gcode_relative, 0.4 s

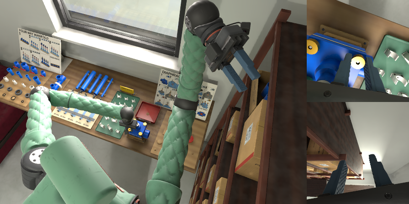R 423 -305 1091, -63 -76 -13, 4 -19 98, 40. L 575 179 114, 0 0 -100, -20 98 0, 23. Base. Camera 46 -250 1482, 49 23 -84, 44 -90 1

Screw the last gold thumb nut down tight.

T1 G91 G1 X0.2 Y0.3 Z0.0
T2 G91 G1 X-0.8 Y-0.6 Z0.0 A0.0 B-0.1 C-48.8 S14.4
